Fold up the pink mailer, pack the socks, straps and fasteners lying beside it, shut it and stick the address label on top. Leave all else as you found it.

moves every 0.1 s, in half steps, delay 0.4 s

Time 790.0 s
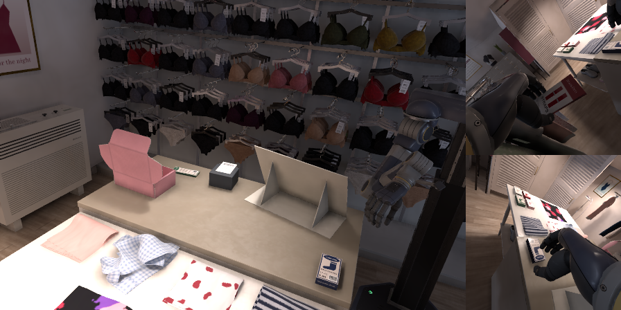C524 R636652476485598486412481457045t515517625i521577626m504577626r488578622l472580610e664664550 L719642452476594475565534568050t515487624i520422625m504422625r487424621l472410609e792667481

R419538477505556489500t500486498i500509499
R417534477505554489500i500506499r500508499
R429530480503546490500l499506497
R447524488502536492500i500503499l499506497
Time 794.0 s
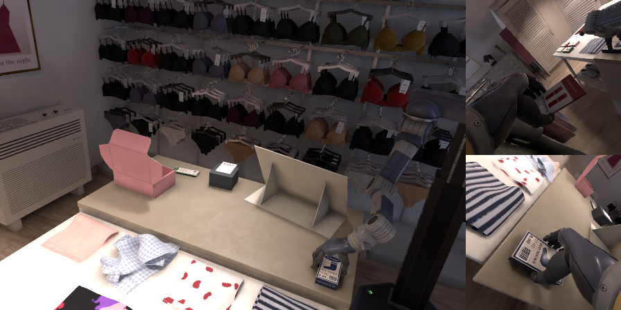C524 R600695464501600502409500540075t516505624i521602625m504587625r488588622l472585609e656648525 L719642452476594475565534568050t515487624i520422625m504422625r488424621l472410609e792667481

Ri500496501m500490499r500497500
Rt499509499l500499500
Li501507499r499501500
R501498502t498510499m500490499r500497500l500498501
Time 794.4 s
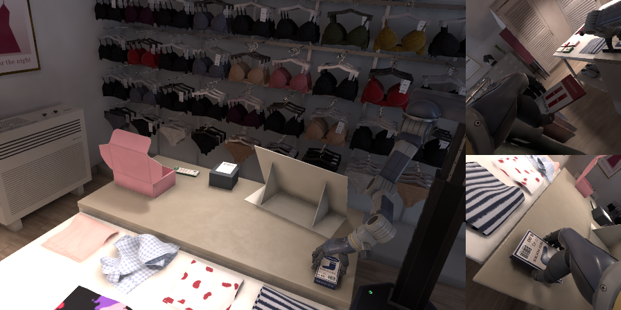C524 R600695464501600502409500540069t516511625i521598627m504591625r487591621l472593608e656648525 L719642452476594475565534568050t515487624i520422625m504422625r488424621l472410609e792667481

hold
hold
R503472503e491494503
R505444504
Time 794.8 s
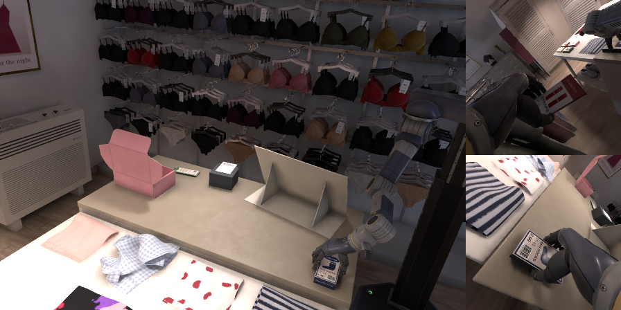C524 R600695464501600502409500540068t517510624i521596627m504590625r487590621l472592608e656648525 L719642452476594475565534568050t515487624i521422625m504422625r487424622l472410609e792667481

R506422502499498502500
R511410503499494502500
R529404509499480504500
R550410513498468508500
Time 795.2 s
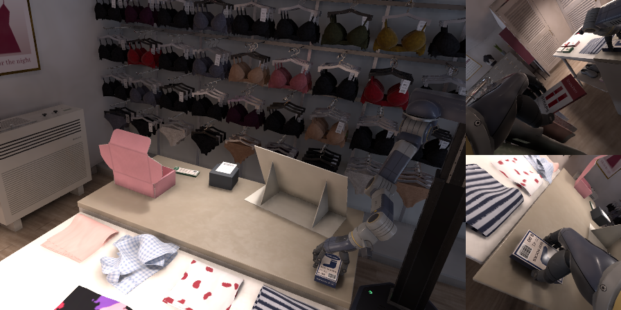C524 R600691465500600501409500540068t516510624i521596627m503589625r487590621l472590609e656648526 L719642452476594475565534568050t515487624i521422625m504422625r487424622l472410609e792667481

R571426520497456510500
R585442524497448511500
R589452525497444511500e517540555
R587454522497442511500
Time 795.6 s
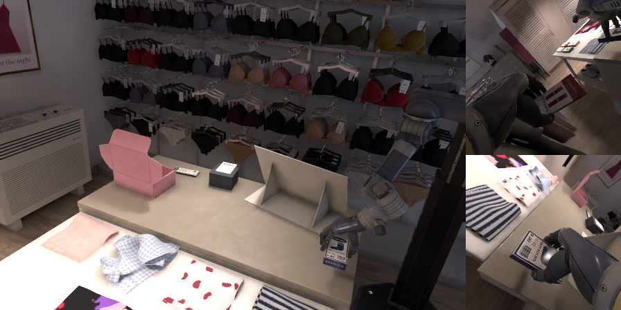C524 R604672466498600500405498531068t516510624i521596627m503589625r487590621l472590609e654647527 L719642452476594475565534568050t515487624i521422625m504422625r487424622l472410609e792667481

R587458524495442511500
R586460526494444513500
R585462530496444513500
R583466536497444511500t497511499r501498500
